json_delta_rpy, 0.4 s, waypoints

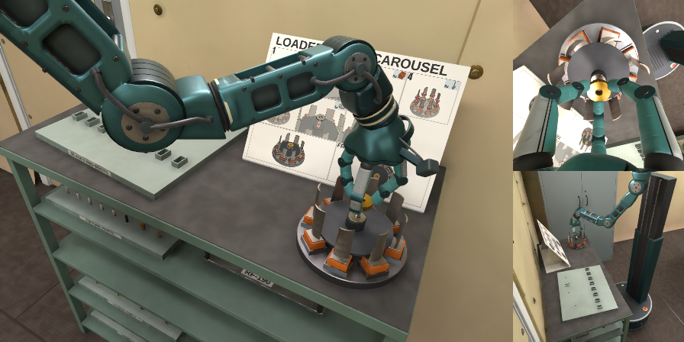R 356 -437 115, 0 0 -100, -32 95 0, 30, tips 0 -23 152, 21 12 153, -20 11 152. Base. Camera -165 -396 523, 77 22 -59, 30 -95 4

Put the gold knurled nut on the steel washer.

{"arm": {"position": {"x": 1.1, "y": 0.3, "z": -7.7}, "rotation": {"roll": -0.3, "pitch": -0.4, "yaw": 0.5}, "grip": 0.10, "thumb": {"thumb_x": 0.0, "thumb_y": 15.1, "thumb_z": -6.7}, "index": {"index_x": -20.0, "index_y": -12.5, "index_z": -11.0}, "middle": {"middle_x": 17.3, "middle_y": -9.9, "middle_z": -9.2}}}
